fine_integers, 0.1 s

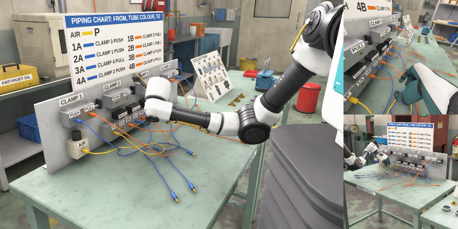R 442 -505 117, 40 -26 -88, -56 -83 -1, 13, tips 15 27 124, 15 67 125, 6 43 74, -10 40 66, -21 39 59. Base. Camera 394 428 528, -3 -92 -38, -100 3 1
44207,-50470,11720,27924,-8564,7118,1326,1505,2701,12437,1495,6704,12541,636,4350,7377,-973,3993,6622,-2122,3920,5919,0,0,0

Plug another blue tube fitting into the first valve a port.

43081,-47921,11742,28808,-6532,7188,1343,1500,2704,12441,1460,6740,12471,626,4370,7359,-968,3990,6550,-2102,3920,5932,-3,5,0
